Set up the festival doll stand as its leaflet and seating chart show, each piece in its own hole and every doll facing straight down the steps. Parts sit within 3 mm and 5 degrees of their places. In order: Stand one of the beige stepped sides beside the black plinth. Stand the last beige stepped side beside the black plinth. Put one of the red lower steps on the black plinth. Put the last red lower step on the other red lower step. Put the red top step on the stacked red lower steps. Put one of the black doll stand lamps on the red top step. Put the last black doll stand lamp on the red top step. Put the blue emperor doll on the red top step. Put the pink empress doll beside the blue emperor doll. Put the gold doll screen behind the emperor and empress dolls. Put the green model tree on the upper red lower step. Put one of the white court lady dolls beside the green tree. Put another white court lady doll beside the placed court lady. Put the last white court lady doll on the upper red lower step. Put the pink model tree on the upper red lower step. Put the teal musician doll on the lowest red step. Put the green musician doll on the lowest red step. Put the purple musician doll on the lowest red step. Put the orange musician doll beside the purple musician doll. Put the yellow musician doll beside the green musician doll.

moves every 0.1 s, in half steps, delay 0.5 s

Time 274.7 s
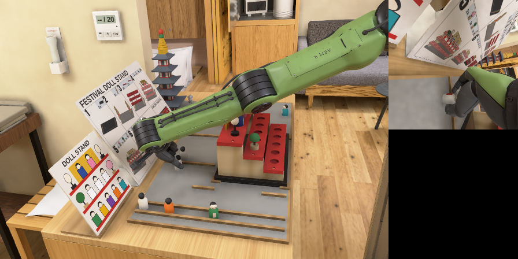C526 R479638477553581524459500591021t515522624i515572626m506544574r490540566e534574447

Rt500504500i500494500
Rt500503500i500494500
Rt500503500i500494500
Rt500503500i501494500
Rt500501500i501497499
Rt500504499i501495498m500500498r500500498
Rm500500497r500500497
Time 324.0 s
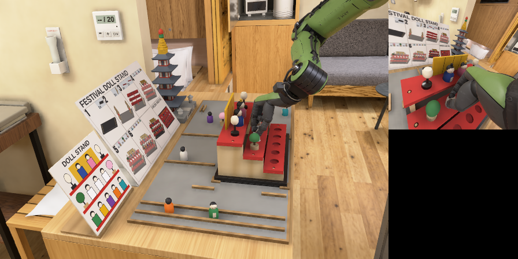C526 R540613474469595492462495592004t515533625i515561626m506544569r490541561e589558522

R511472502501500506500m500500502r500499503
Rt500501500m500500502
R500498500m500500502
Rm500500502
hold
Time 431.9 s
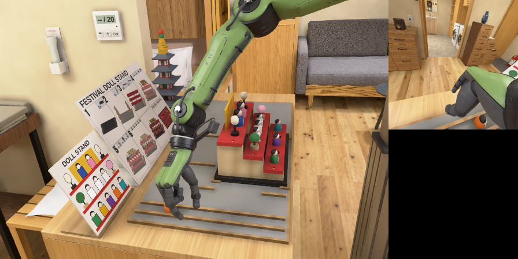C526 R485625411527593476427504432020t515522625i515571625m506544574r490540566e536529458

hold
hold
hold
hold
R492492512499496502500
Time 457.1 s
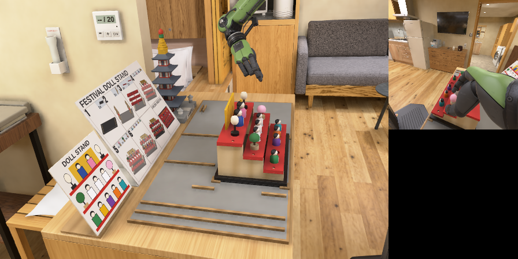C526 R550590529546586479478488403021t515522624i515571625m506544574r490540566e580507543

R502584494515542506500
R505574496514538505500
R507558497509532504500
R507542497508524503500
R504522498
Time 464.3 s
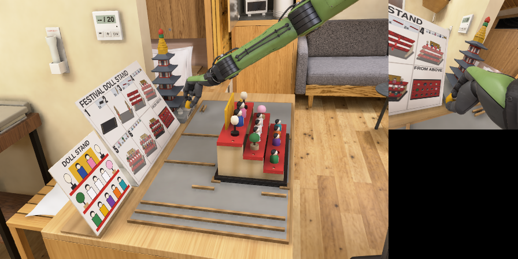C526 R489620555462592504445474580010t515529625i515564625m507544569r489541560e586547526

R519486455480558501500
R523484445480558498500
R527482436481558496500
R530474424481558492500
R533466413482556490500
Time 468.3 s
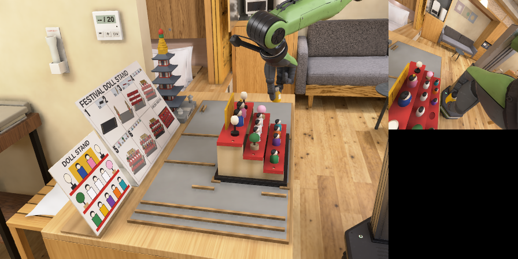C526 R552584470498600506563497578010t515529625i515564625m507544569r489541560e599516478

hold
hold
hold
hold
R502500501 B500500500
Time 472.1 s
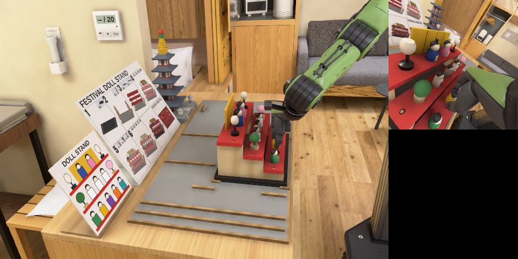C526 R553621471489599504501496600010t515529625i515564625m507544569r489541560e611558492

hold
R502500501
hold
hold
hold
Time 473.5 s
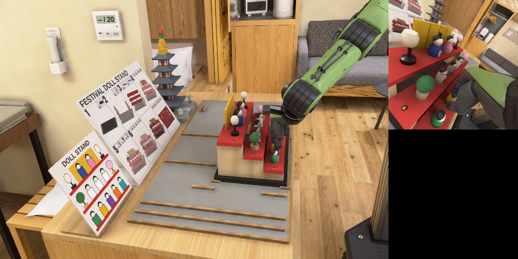C526 R553625470490599502501498600010t515529625i515564625m507544569r489541560e611557489

hold
hold
R501502498500500500500t500503499i500497499
R500504500t500499500i500499500
R500502500500498500500t500498500i500502500
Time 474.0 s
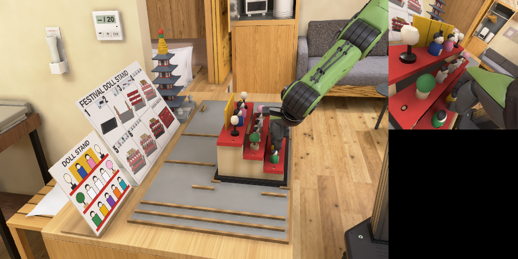C526 R553626470490600502501498600010t515529625i515564625m507544569r489541560e611557489

Rt500497500i500503500
R500492500t500497500i500504500
R501482498503500499500t500496500m500500501r500500501
R504466498503500502500t500498500i500502500m500500502r500499503
R507454497505500503500r500499504
R506466499m500500502r500499504
R503486499502500501500m500500502
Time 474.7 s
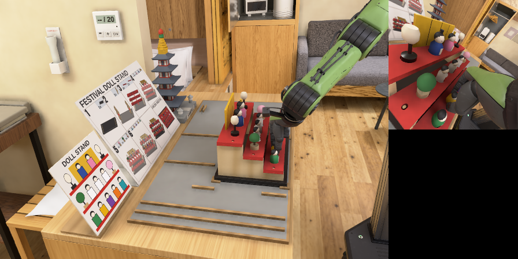C526 R553627470490600502500498600014t515527625i515567625m507544569r489541560e611557489

hold
Rm499500502
Rm499500502
Rr501500501
hold
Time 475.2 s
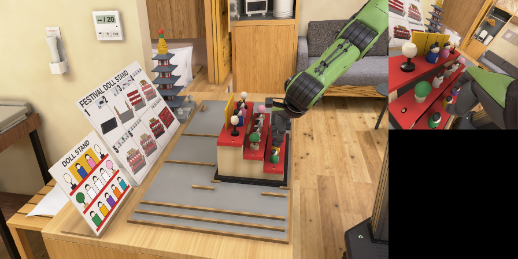C526 R554619470489599505500495600018t514524625i515569626m507544571r490540565e611558492

Rm500500501
hold
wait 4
R490480500501492503500
R479460502499480504500
R469444506499464509500
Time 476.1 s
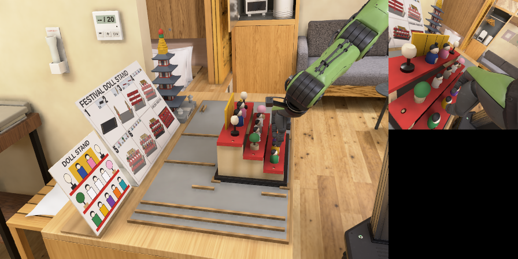C526 R554619470489599505500495600018t514524625i515570626m506543574r490540566e611558492

R467440506499452512500
R473436504503446514500
R487434498505444513500
R501442496510442510500
R515452496514442507500
R527464499519444504500
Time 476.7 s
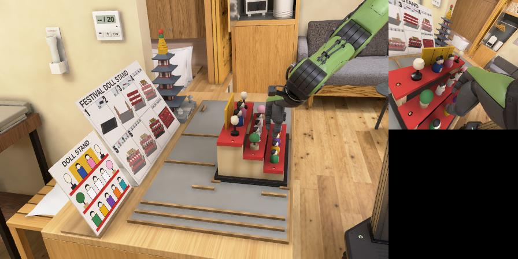C526 R549610470483599502482495598018t514524625i515570626m506543574r490540566e609559499

R535476505523446501500
R543488512526448498500
R546500517529450496500
R549510524533452491500
R548518528537454489500
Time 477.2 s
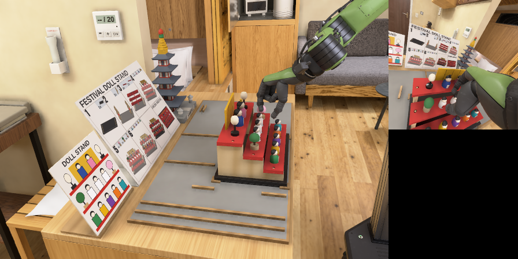C526 R548595470475597499433483573018t514524625i515570626m506543574r490540566e605559520

R550528540538458487500
R552536548539460486500
R553538553539462486500
R551534552537464484500
R543526544533472487500
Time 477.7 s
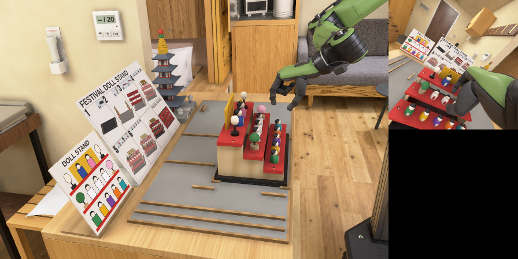C526 R559594475476596513410473534018t514524625i515570626m506543574r490540566e605557533

R532516532524480490500
R518508517513488495500
R508504506
hold
hold
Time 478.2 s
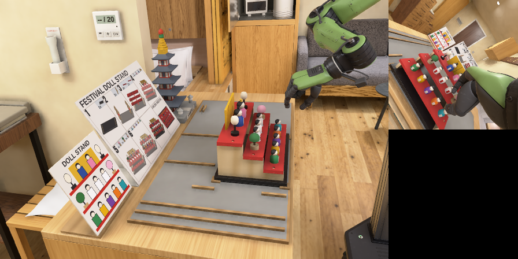C526 R572602489479590537402480493018t514524625i515570626m506543574r490540566e607554546

hold
Rt501492500i500508500
Rt501484500i500516500
Rt501477500i500523500
Rt500476500i500522500
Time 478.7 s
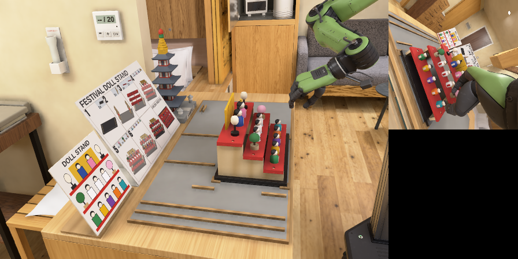C526 R575604492479588543403485484018t514524625i515570626m506543574r490540566e608553549

Rt500478498i500520498
hold
hold
hold
hold
hold
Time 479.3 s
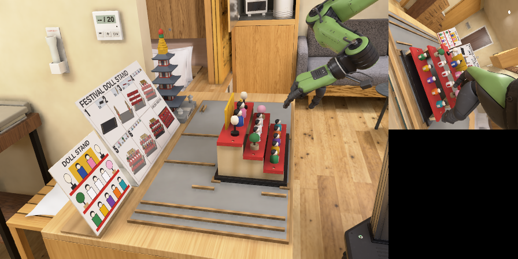C526 R575604492479588543402485484059t515497625i515597626m506544574r490540566e608553549

hold
hold
hold
hold
hold
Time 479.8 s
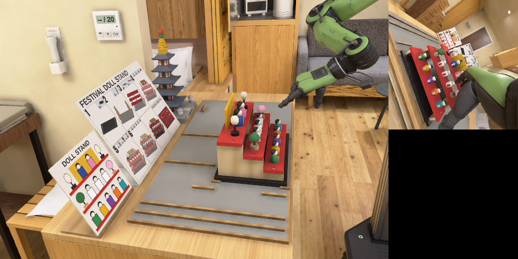C526 R575604492479588543402485484072t515488623i515605624m506544574r490540566e608553549

hold
hold
hold
hold
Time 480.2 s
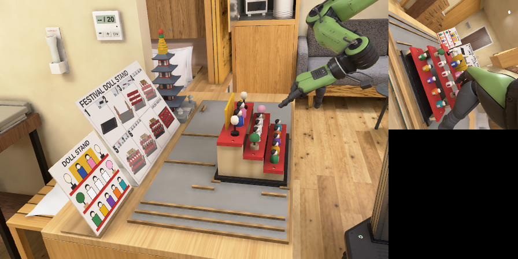C526 R575604492479588543402485484072t515488623i515605624m506544574r490540566e608553549

hold
hold
hold
hold
hold
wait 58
done
